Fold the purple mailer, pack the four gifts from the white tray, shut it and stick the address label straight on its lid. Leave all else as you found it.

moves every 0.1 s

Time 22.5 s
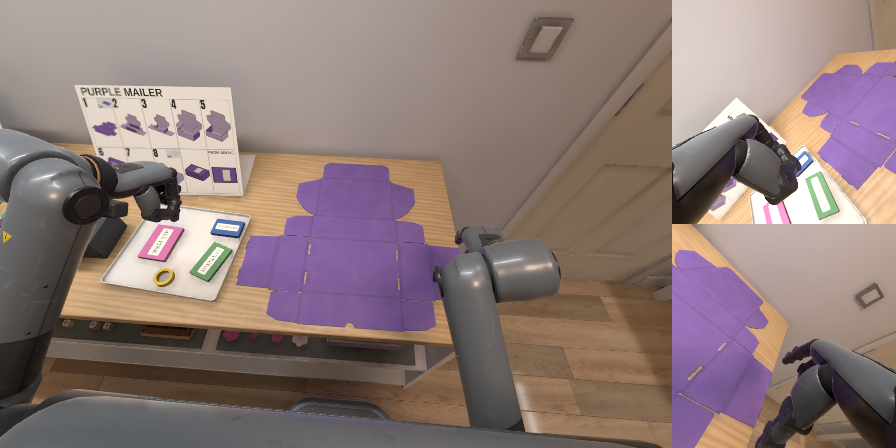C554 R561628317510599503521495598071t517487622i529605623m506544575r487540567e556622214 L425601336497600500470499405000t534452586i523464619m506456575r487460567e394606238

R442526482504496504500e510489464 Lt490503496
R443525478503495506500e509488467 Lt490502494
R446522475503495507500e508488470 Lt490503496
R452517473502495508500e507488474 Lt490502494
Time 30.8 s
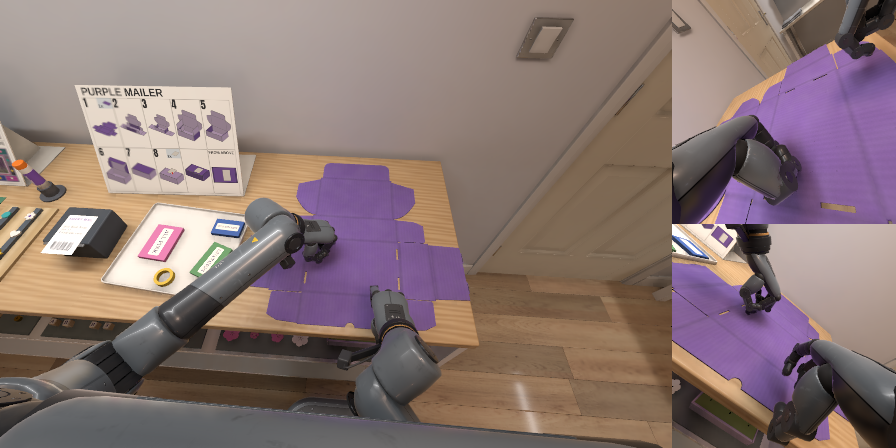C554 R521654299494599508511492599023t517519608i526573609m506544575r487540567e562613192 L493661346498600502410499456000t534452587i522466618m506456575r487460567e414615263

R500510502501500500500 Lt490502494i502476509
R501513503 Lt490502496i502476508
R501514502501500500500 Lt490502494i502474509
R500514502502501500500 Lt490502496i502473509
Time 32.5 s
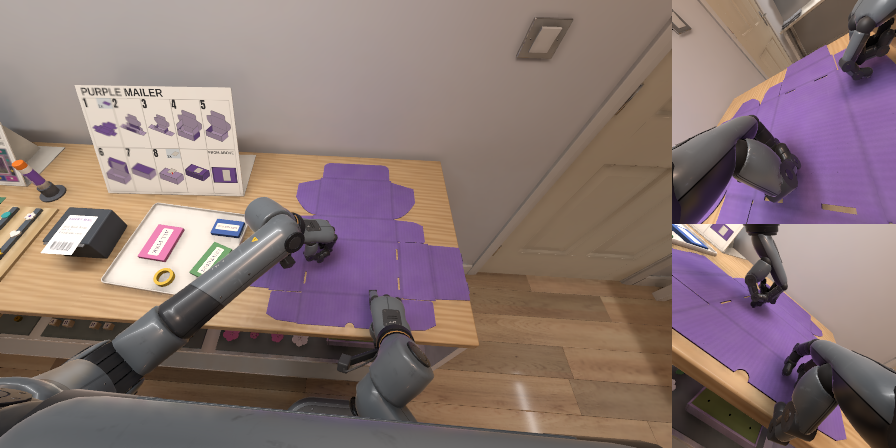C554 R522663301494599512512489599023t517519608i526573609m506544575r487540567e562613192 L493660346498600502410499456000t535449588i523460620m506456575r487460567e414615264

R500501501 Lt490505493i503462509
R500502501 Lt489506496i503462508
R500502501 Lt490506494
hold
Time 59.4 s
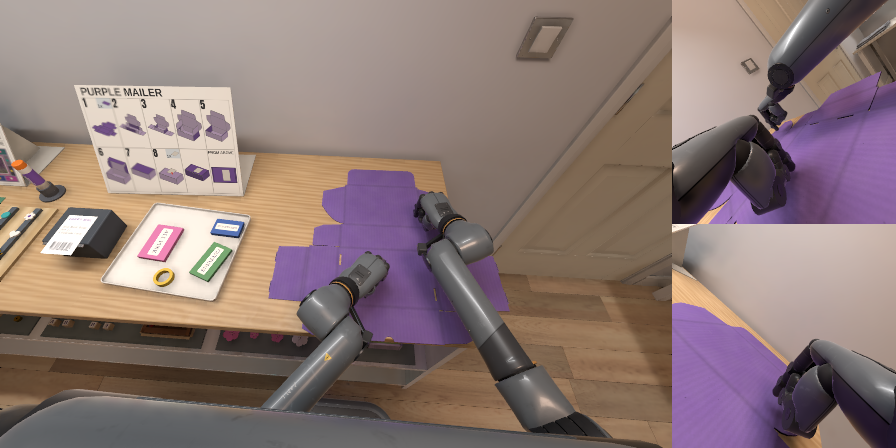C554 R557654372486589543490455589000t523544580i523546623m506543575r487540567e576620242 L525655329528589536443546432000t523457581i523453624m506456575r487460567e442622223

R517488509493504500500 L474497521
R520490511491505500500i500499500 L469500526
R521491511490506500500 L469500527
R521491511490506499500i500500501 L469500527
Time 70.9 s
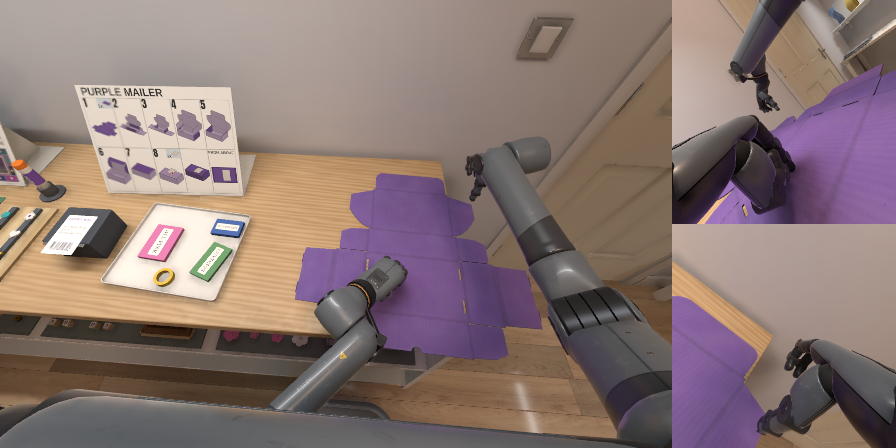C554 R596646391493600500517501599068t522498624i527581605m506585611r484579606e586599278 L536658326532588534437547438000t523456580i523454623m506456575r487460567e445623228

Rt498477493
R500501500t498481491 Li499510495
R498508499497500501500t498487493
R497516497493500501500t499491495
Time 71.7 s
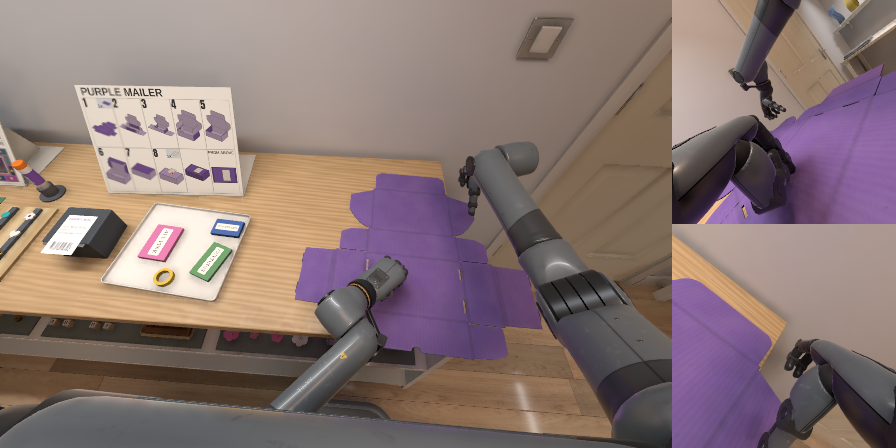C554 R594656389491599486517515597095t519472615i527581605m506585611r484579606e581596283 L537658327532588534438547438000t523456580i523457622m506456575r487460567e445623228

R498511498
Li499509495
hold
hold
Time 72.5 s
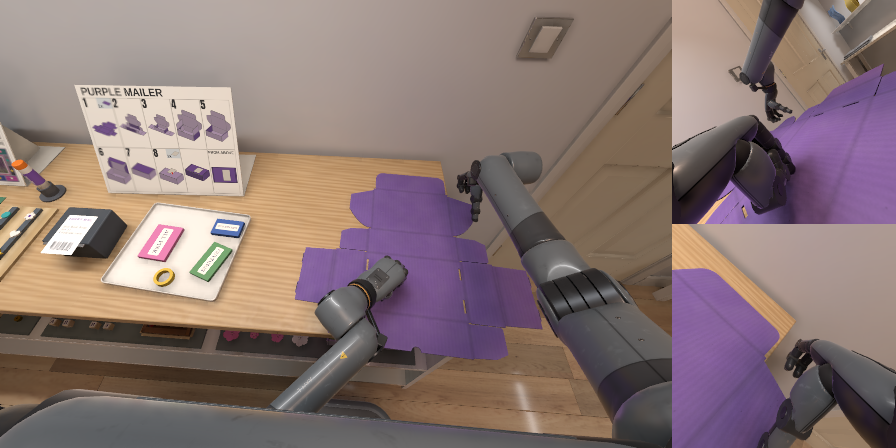C554 R596661388493599488503512599095t519472615i527581605m506585611r484579606e582596283 L537658326532588534438547438000t523456580i523458621m506456575r487460567e445623228

R509506498506487501500
R509505499506487501500
R509505499506487500500
R508506499505488500500
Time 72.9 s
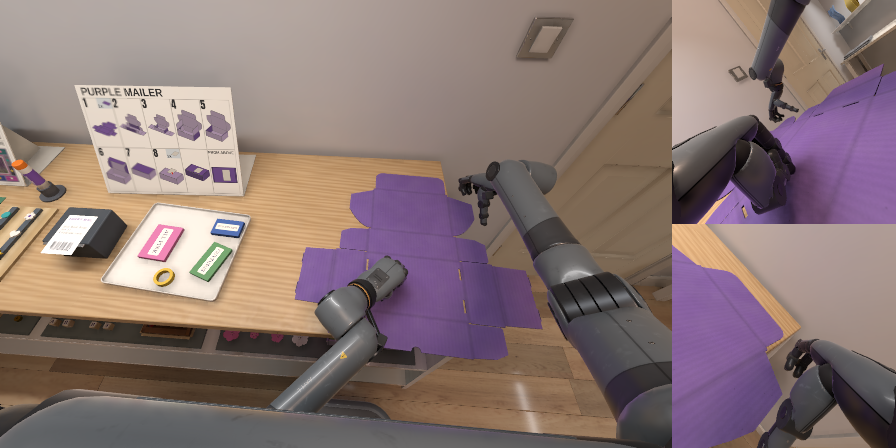C554 R600663388494600495485504599095t519472615i527581605m506585611r484579606e585596281 L537658327532588534438547438000t523456580i523458621m506456575r487460567e445623228

R505511498503493501500
R502515498
R499518499
R498517498
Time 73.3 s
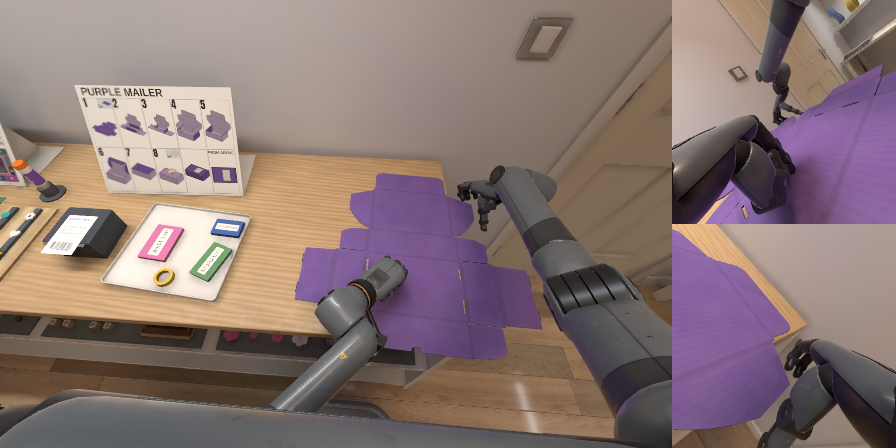C554 R601669387493600497479501598095t519472615i527581605m506585611r484579606e584594284 L537658327532588534437547438000t523456580i523458621m506456575r487460567e445623228

R496511493
R494503489
R493500485
R492499486
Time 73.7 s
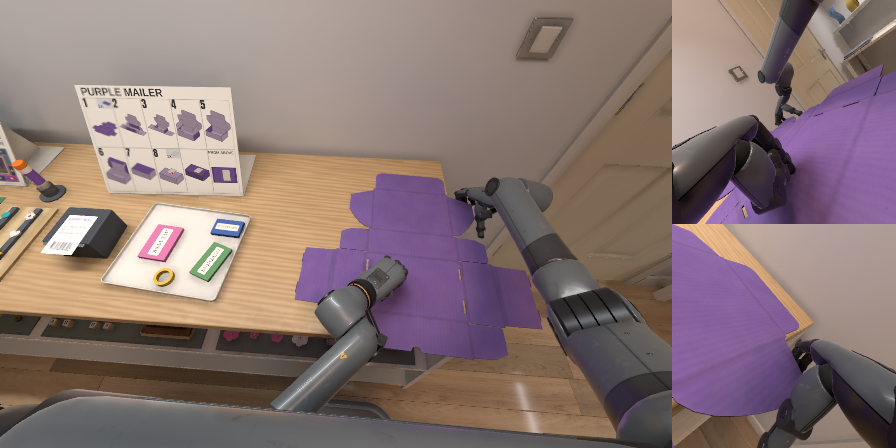C554 R598671382493600497479502598095t519472615i527581605m506585611r484579606e585600278 L537658327532588534438547438000t523456580i523459621m506456575r487460567e445623228

R494496492
R497493497
R499491499e507499495
R499490499
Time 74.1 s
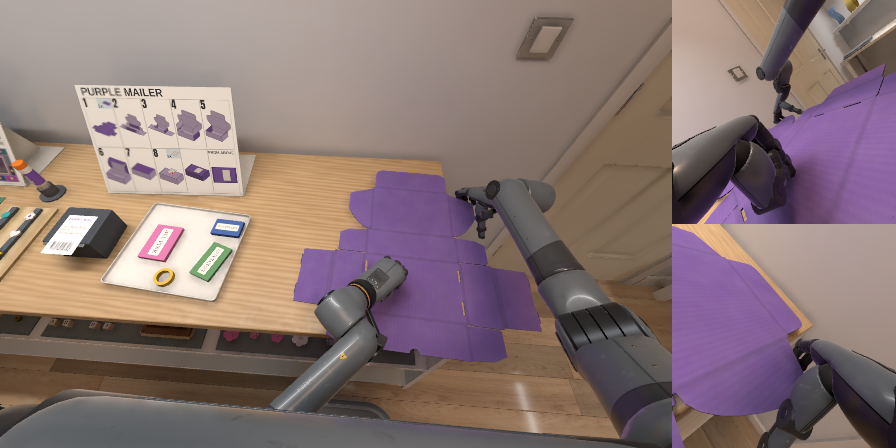C554 R597668381493600497480502598095t519471615i527582605m506585611r484579606e588602273 L537658326532588534437547438000t523456581i523462619m506456575r487460567e445623228

R499485499
R499479499
R498475497 Li500504498
R498473495
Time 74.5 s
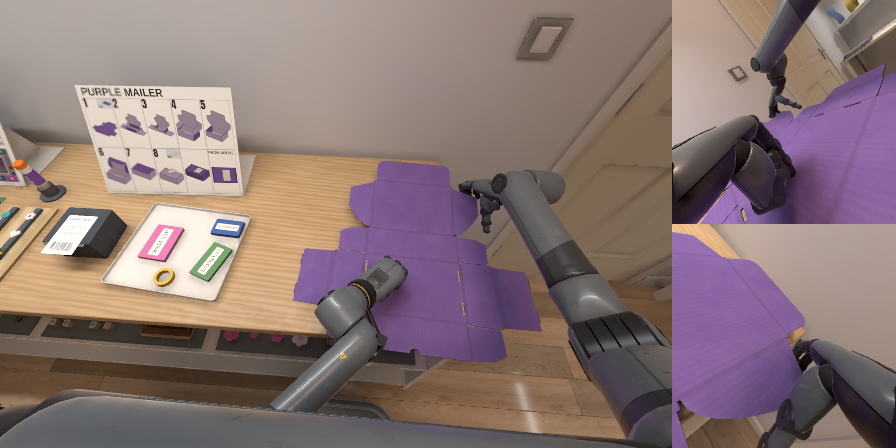C554 R597660380493600497480502598095t519471615i527581605m506585611r484579606e591602270 L537658326532588534437547438000t523456581i523462619m506456575r487460567e445623228

R498470493
R498467491 Li500503498
R498466488
R498470486 Li500503499
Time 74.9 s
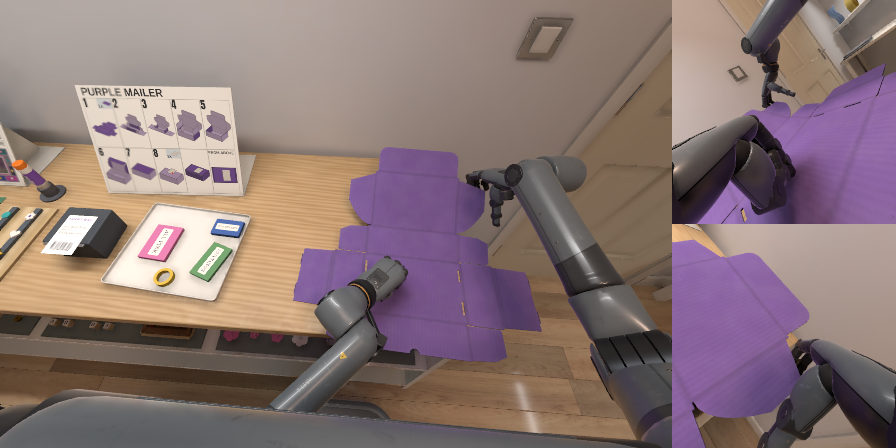C554 R596645375493600497479501598095t519471615i527581605m506585611r484579606e596602264 L537658326532588534437547438000t523456581i523462619m506456575r487460567e445623228

R499481490
Li500502499
Li500503498
Li500503498
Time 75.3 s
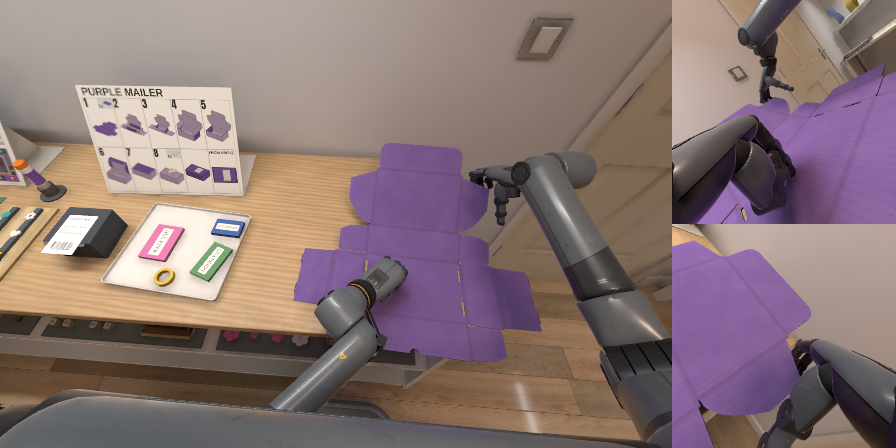C554 R596642373493600497479502598095t519471615i527581605m506585611r484579606e598602262 L537658326532588534437547438000t523457581i523462619m506456575r487460567e445623228

Li500502499
Li500501500
R499494494
R497486485 Li500501500
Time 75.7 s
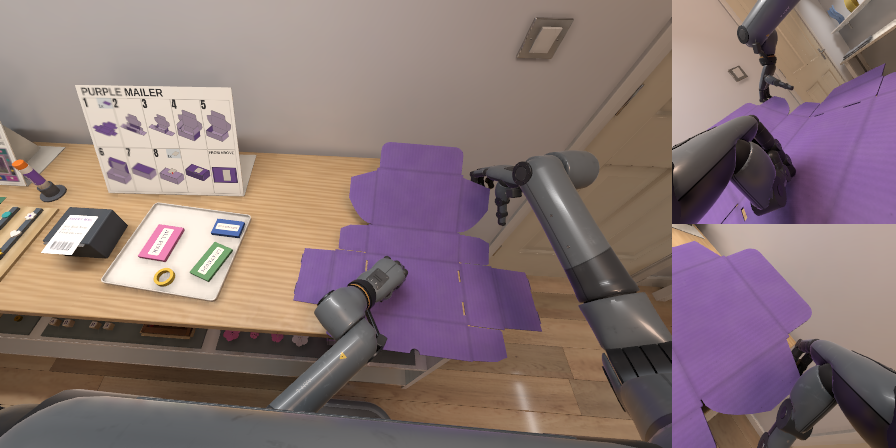C554 R596640372493600497479502598096t519471615i527582605m506585611r484579606e598602261 L537658326532588534437547438000t523457581i523462620m506456575r487460567e445623228

R496481478 Li500501499
R496479476
R497479477 Li500500499
R498481477 Li500499500
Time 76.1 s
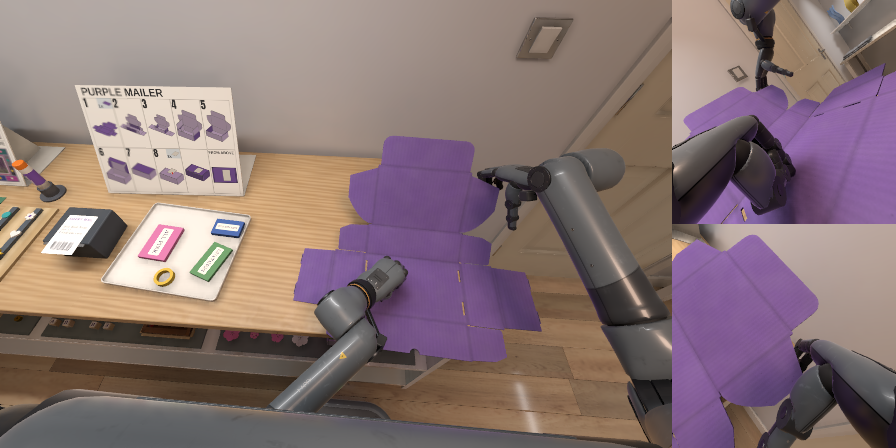C554 R594631362493600497479501598096t519471615i527582605m506585611r484579606e602602252 L537658326532588534437547438000t523456581i523461619m506456575r487460567e445623228

R497482476
R497482475
R497484473 Li500500501
R497487472 Li500501500
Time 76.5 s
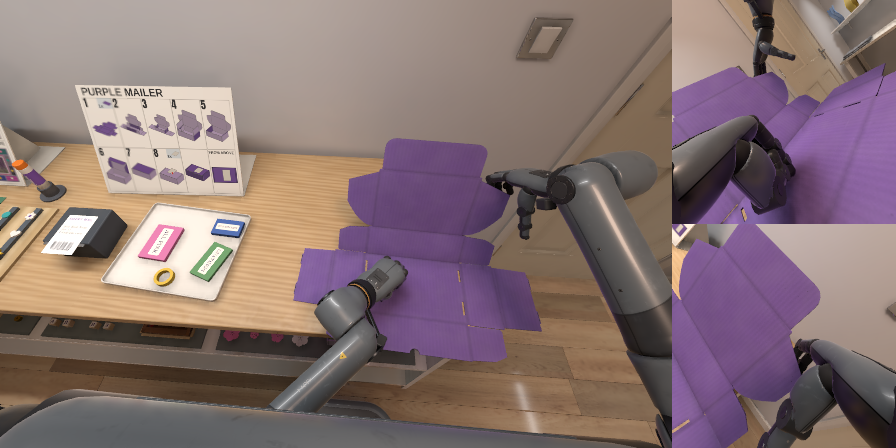C554 R593624350493600497479501598096t519471615i527582605m506585611r484579606e605602243 L537658326532588534437547438000t523456581i523461620m506456575r487460567e445623228

R497489472
R496491471
R496493471
R496495470
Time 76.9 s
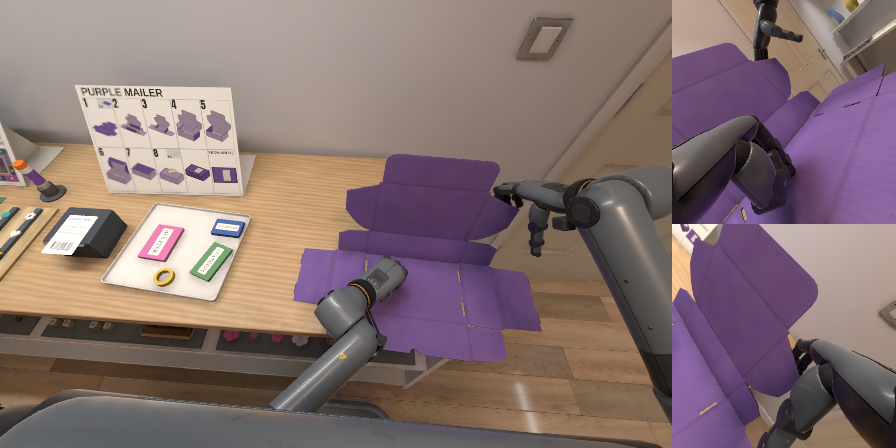C554 R591620337494600498479501598096t519471615i527582605m506585611r484579606e606602231 L536658326532588534437547438000t523456581i523461619m506456575r487460567e445623228

R496497470
R497500470
R498501478
R499501491
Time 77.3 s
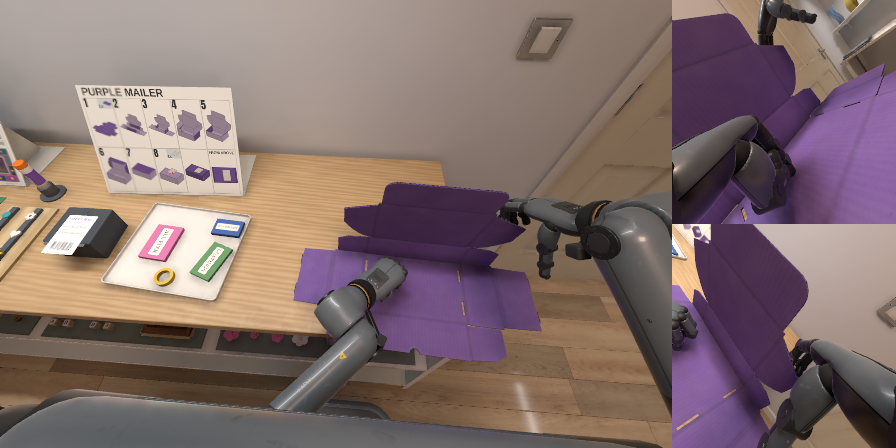C554 R590620327493600498479501598096t519471615i527582605m506585611r484579606e605602220 L536658326532588534437547438000t523456581i523461620m506456575r487460567e445623228

hold
R500501501
hold
R500501499
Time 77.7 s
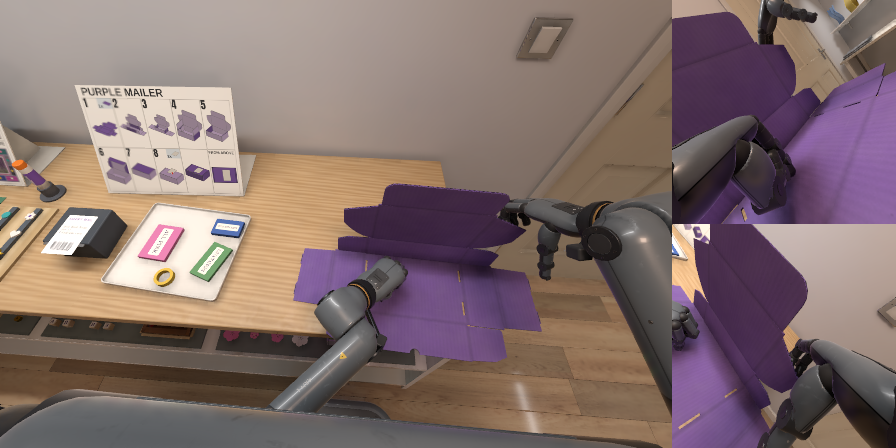C554 R590620326493600497479501598096t519471615i527582605m506585611r484579606e604602219 L536658326532588534437547438000t523456581i523461619m506456575r487460567e445623228

R499502490 Li500499500
R497503480
R496504476
R497505477 Li500500501
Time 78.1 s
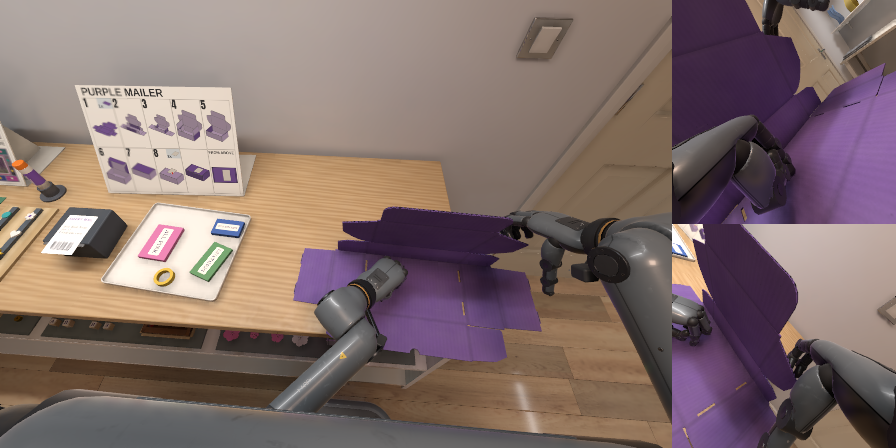C554 R589621318493600497479501598096t519471615i527582605m506585611r484579606e602602212 L536658326532588534437547438000t523456580i523461619m506456575r487460567e445623228

R498507480 Li500501500
R498507484
R499505491 Li500501499
R500502499
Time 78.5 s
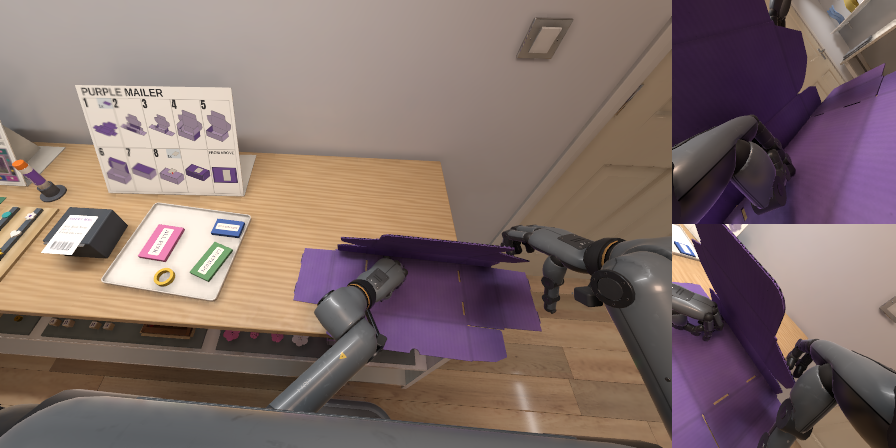C554 R588623312493600497479501598096t519471615i527582605m506585611r484579606e599602204 L537658326532588534437547438000t523456581i523461619m506456575r487460567e445623228

R502497511
R503493521
R504492528 Li500502499
R504493531
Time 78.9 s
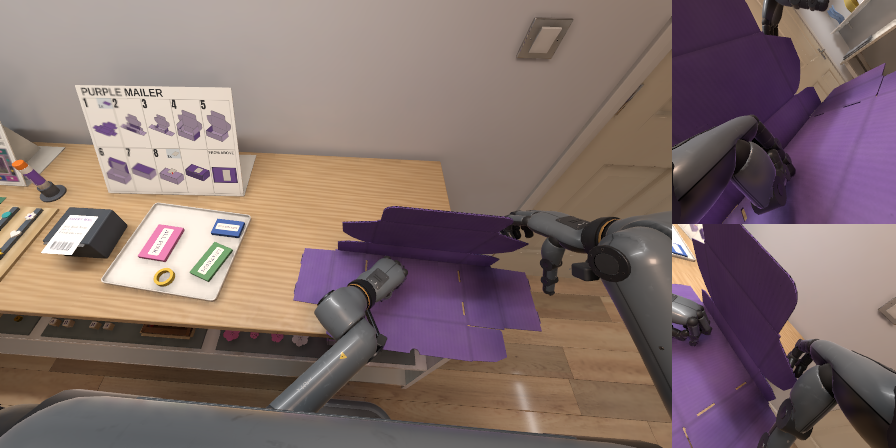C554 R589620321493600497479502598096t519471615i527581605m506585611r484579606e603602212 L537658326532588534437547438000t523456580i523461619m506456575r487460567e445623228

R504495532 Li500502499
R505497532 Li500502499
R504499532 Li500503499
R504501530
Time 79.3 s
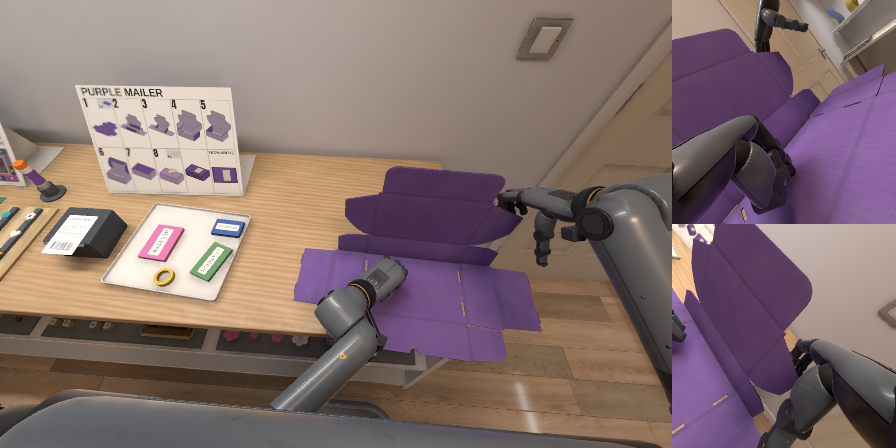C554 R591619333493600496479502598096t519471615i527581605m506585611r484579606e606601226 L537658326532588534437547438000t523456580i523461619m506456575r487460567e445623228

R503502519
R501501507
hold
Li500502499
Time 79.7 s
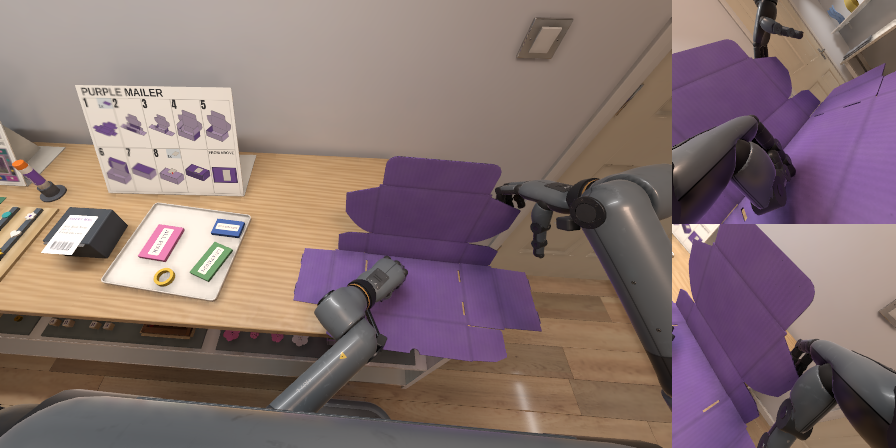C554 R592619338493600497479502598096t519471615i527581605m506585611r484579606e607601231 L537658326532588534437547438000t523457581i523462620m506456575r487460567e445623228

R500501503 Li500502499
R502503515
R504506527 Li500501499
R504509533
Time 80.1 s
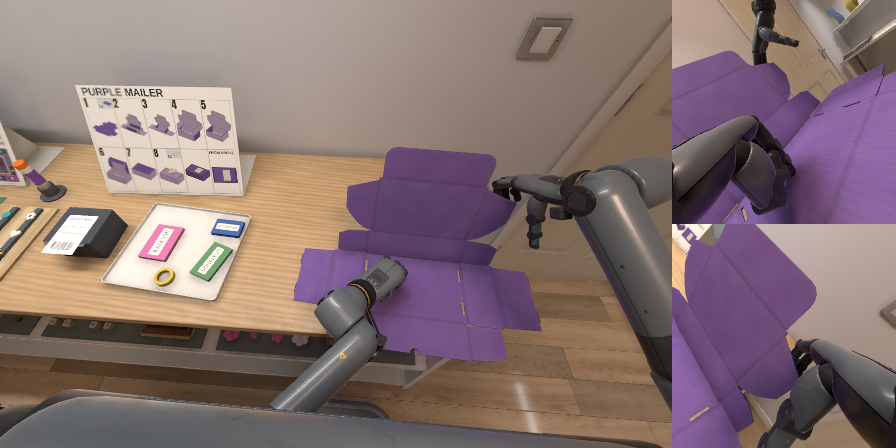C554 R593621345493600497479502598096t519471615i527581605m506585611r484579606e607601236 L537658326532588534437547438000t523456581i523461620m506456575r487460567e445623228

R504513534
R504516533 Li500501500
R504516529
R502510518
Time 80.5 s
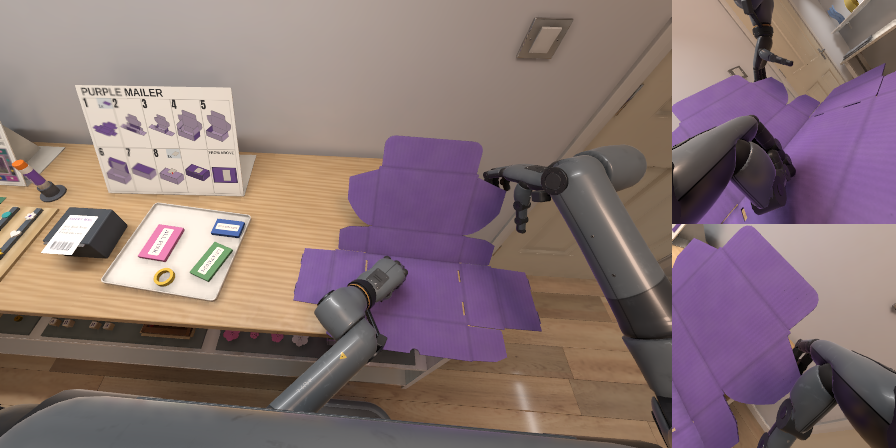C554 R594627358493600496479502598096t519471615i527581605m506585611r484579606e605601247 L537658326532588534437547438000t523456581i523461620m506456575r487460567e445623228

R500504507
hold
hold
L499494501i500500499
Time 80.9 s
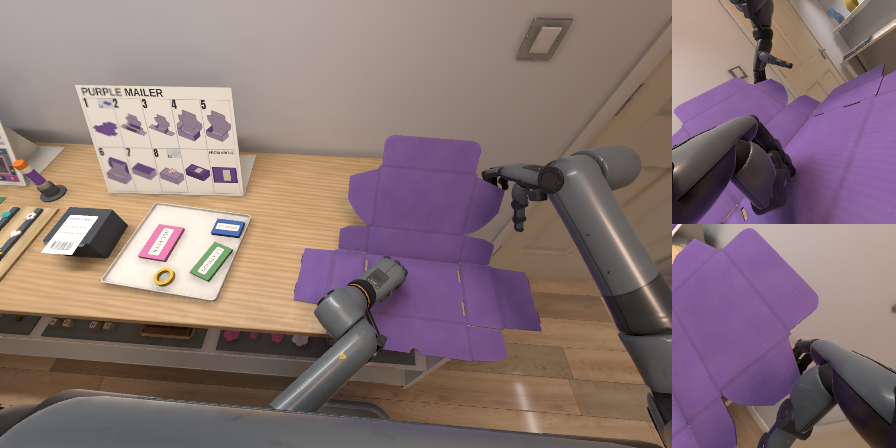C554 R594627358493600497479502598096t519471614i527581605m506585611r484579606e605601249 L536658326532589534437546438000t523457581i523461620m506456575r487460567e445623228

R501501501 L497484502499501501500i500499500
L485484505500507500500i500496502
L469494506500513500500i501493504
L459499507500516500500i500494503
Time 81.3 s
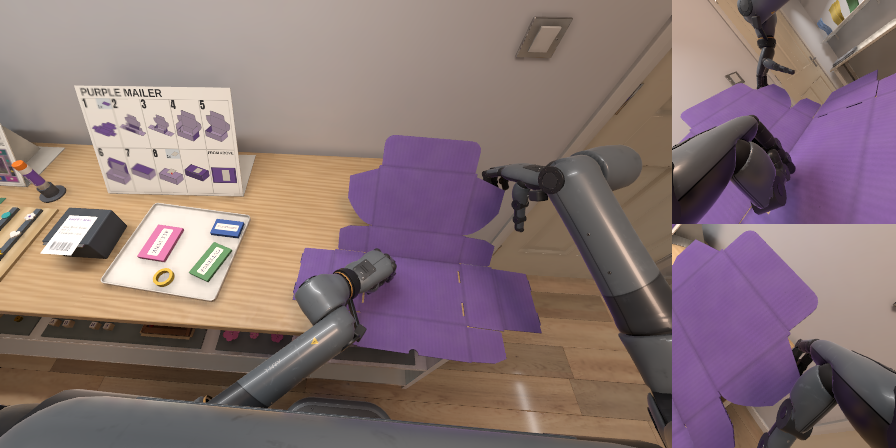C554 R594627358493600497479502598096t519471614i527581605m506585611r484579606e604601248 L528653328535589530430546446000t523456581i523455623m506456575r487460567e430623237

L458500508500517500500i500496502
L460500508500517500500i500499501
L462500507499517500500i500499500
L464501507499516499500
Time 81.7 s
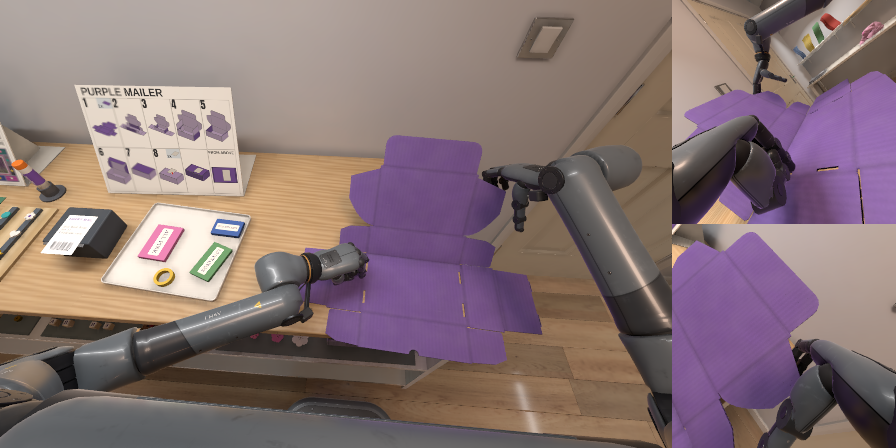C554 R594627358493600497479502598096t519471614i527581605m506585611r484579606e605601248 L513653330541589521418546465000t523456580i523453623m506456575r487460567e401608261

L464501507499515499500
L465501508499514500500
L465501509500513500500e494427557
L465501509500513500500
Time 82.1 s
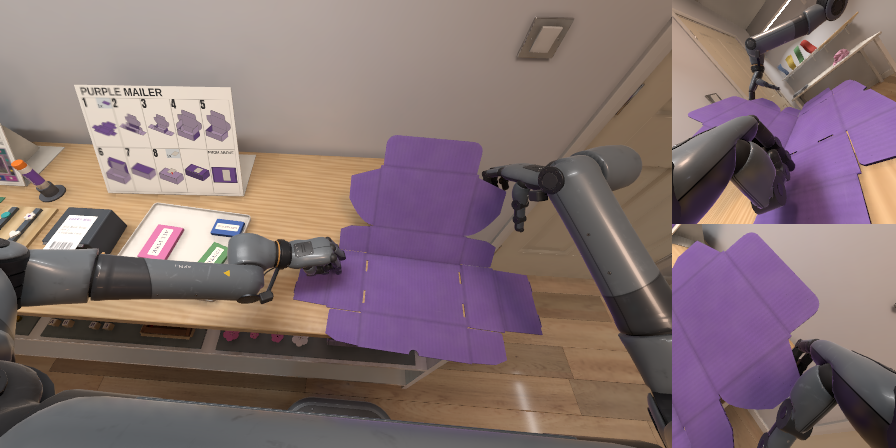C554 R594627358493600497479502598096t519471614i527581605m506585611r484579606e605601248 L499654332545588513413547482000t523456580i524453623m506456575r487460567e391578286

L463501508499515501500
L463501507499515501500
L476504504499510500500
L491508501
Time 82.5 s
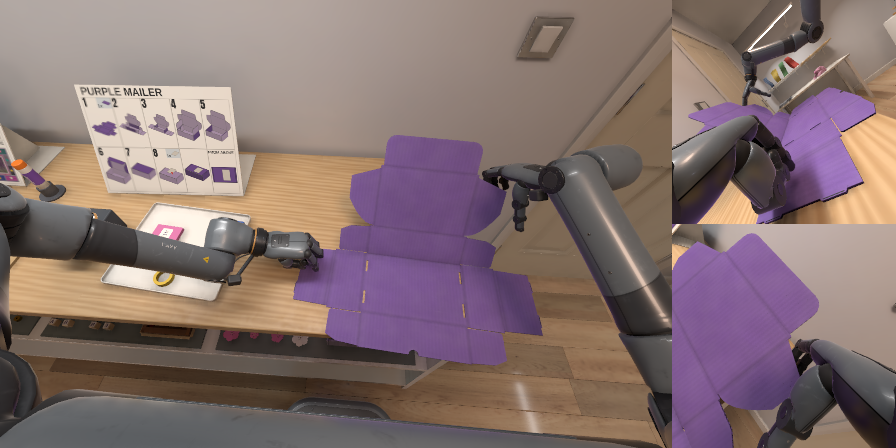C554 R594627358493600497479502598096t519471614i527581605m506585611r484579606e605601248 L487655334546589505412546496000t523456580i524453623m506456575r487460567e395563296

L499510499
L500509499
L501509499
L500508500
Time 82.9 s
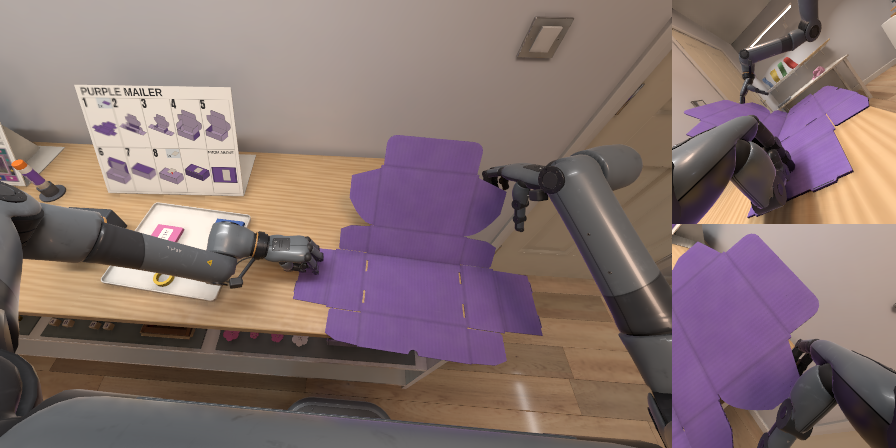C554 R594627358493600497479502598096t519471614i527581605m506585611r484579606e605601248 L488658334547588504412547496000t523456580i523453623m506456575r487460567e397566297

L499506500i500497502
L500506500500500501500
hold
Li500500501
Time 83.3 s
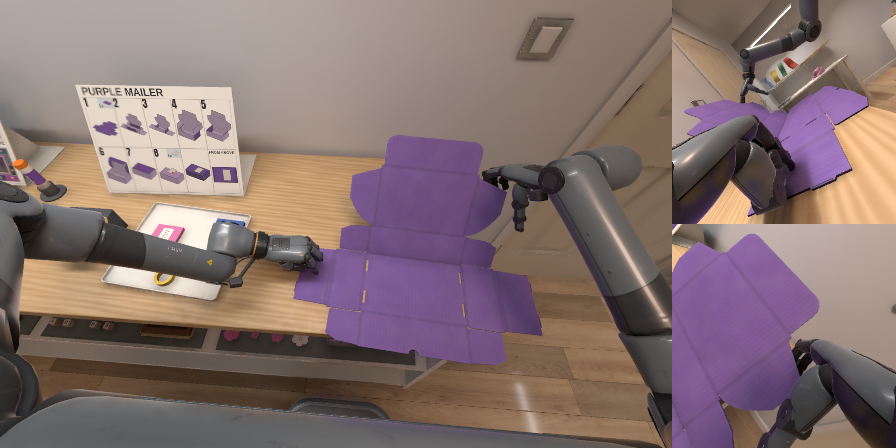C554 R594627358493600497479501598096t519471614i527581605m506585611r484579606e605601249 L487658334547588504412547496000t523456580i524452624m506456575r487460567e397566298

Li500502499
R500500501e511488498
Re522475496 L501505500
R501500501e526468496 Li500499500
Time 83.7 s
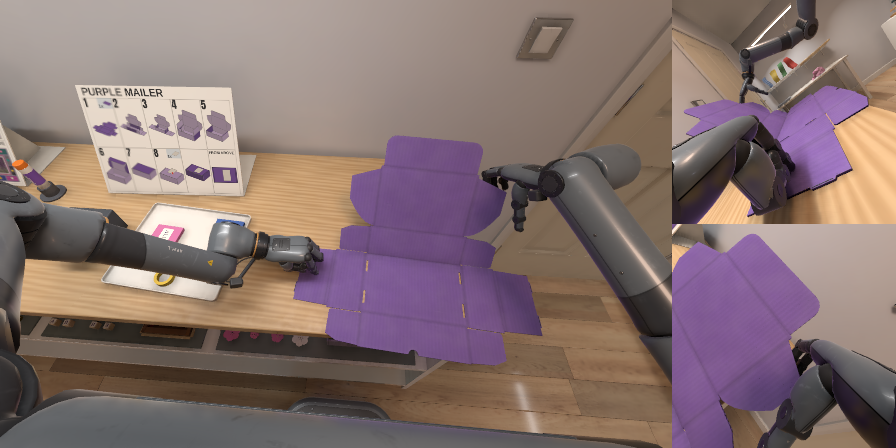C554 R594627359494600497479502598096t519471614i527581605m506585611r484579606e609596248 L487659334546588504412547496000t523457581i523453624m506456575r487460567e397566298

Re524467497 Li500501500
Re521466499
Re518465500 Li500499500
R500500501e515465502 Li500501500
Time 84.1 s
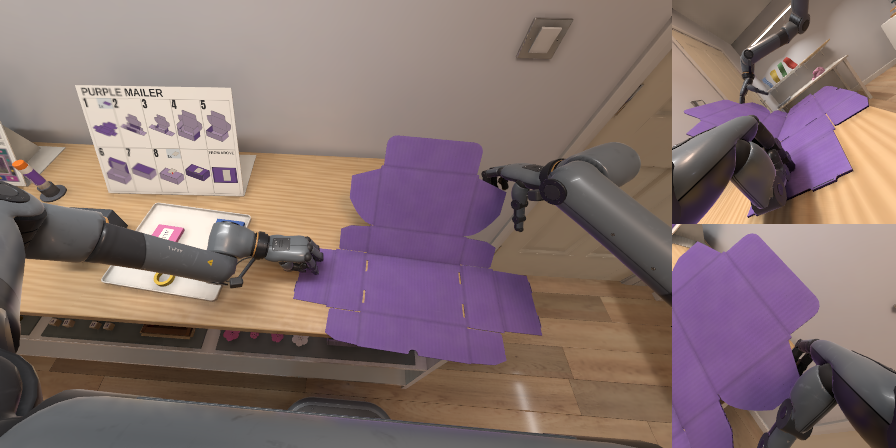C554 R594628359494600497479502598096t519471614i527581605m506585611r484579606e618582248 L487659334547588504412547496000t523456581i523453624m506456575r487460567e397566298

Re513466503
Re511467504 Li500502499
R500500499e508469502
R499496489 Li500501500
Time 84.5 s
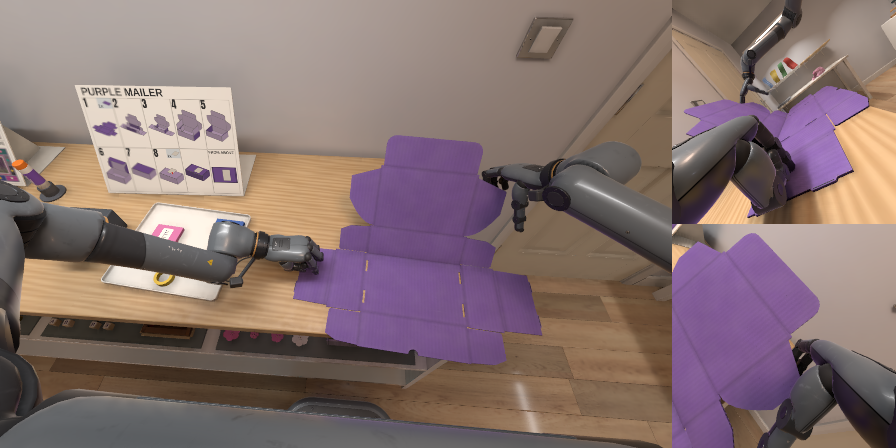C554 R594627358493600497479502598096t519471614i527581605m506585611r484579606e623568249 L488659334547588504412547496000t523456580i523453624m506456575r487460567e397566298

R498491478 Li500499501
R497489472 Li500499500
R497488471e506469479 Li500501500
R496491471
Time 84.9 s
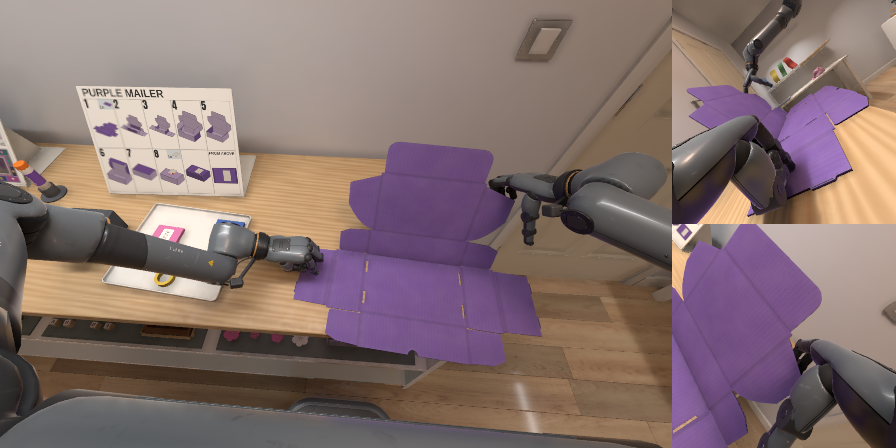C554 R593623347493600497479501598096t519471614i527581605m506585611r484579606e626557240 L487659334546588504412547496000t523456581i523453624m506456575r487460567e397567298

R496493471
R496495471
R496496471500500500500
R496498471
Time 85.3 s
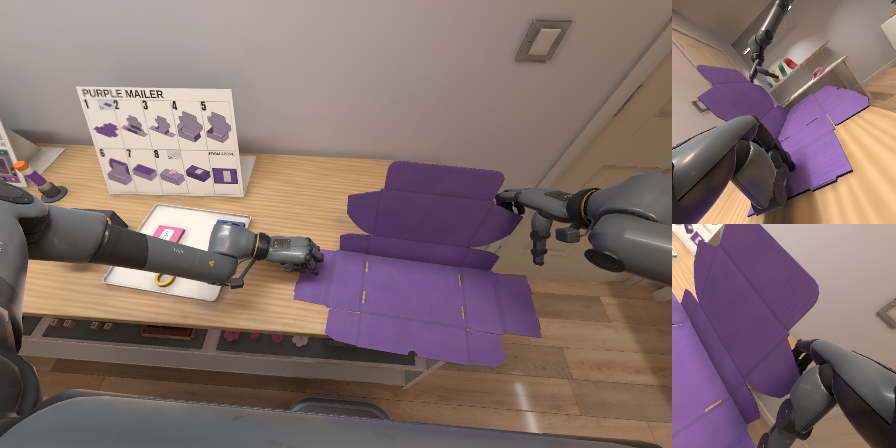C554 R591621335494600498479501598096t519471614i527581605m506585611r484579606e626540232 L488660334547588504412547496000t523456581i523453624m506456575r487460567e397567298

R496500470
R495503470
R495505469
R496507469
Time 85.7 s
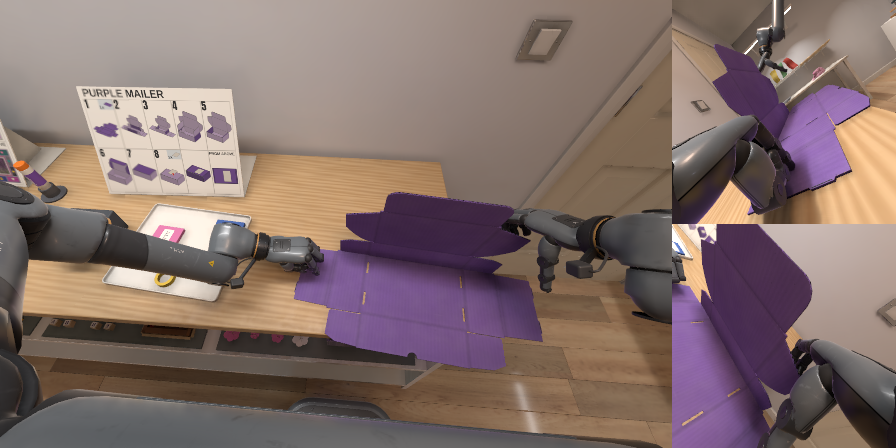C554 R589622320494600498479501598096t519471614i527581605m506585611r484579606e620520231 L488660334547588504412547496000t523456580i524452624m506456575r487460567e398567298

R497509469
R497512470 Li500503499
R497515471
R497517472e500508483
